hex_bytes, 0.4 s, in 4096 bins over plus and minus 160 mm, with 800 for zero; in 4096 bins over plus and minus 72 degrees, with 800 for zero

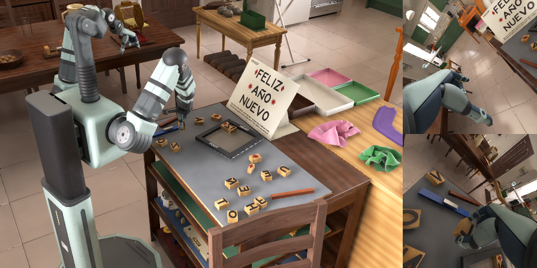R -86 1023 1614, 0 100 0, -12 0 99, 24, tips 12 14 105, 13 63 105, 5 37 54, -8 34 48. L -323 776 1865, 0 100 0, -70 0 -71, 60, tips 13 11 103, 13 -88 104, 5 -37 62, -8 -34 55. Base. Camera 1108, 0 55 83, 100 0 0

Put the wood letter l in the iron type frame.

2E47D57CA802806A6CE3780080080080080080080080C80280080C7F48067FD800800800800403800800800800800800800800800800800800800800800
